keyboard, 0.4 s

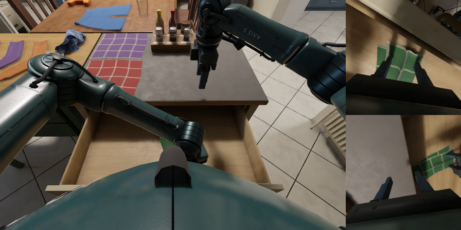R 95 346 428, -1 100 0, 0 0 -100, 61. L 40 530 183, 0 100 0, -96 0 -28, 60. Base. Head 0 52. Camera 1177, 0 79 62, 100 0 0

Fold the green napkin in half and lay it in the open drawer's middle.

L> f3
